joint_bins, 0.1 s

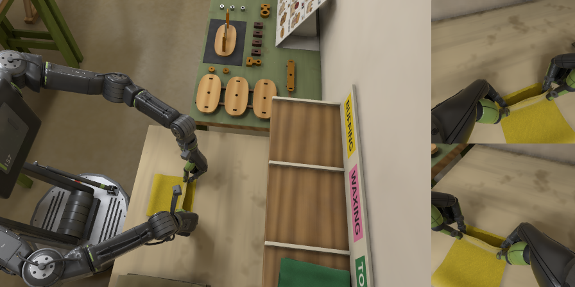R joints 80 23 -94 59 98 -56 46, 595 -71 35, -41 44 -80, 89 1 -46, 0, tips 14 40 126, 16 55 126, 6 45 62, -10 43 56, -22 42 51. L joints 64 15 -56 56 66 -74 45, 600 48 34, -41 -44 -80, -89 0 46, 0, tips 15 -39 125, 16 -53 126, 6 -45 63, -10 -43 56, -22 -42 51. Torso joints 387. Base. Camera 760 -387 1145, -6 47 -88, 99 12 -1

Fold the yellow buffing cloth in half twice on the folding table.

127 127 128 126 128 128 126 0 128 128 128 128 128 128 128 128 128 128 128 128 128 128 128 129 127 128 124 128 129 126 0 128 128 128 128 128 128 128 128 128 128 128 128 128 128 128 128 128 128 128
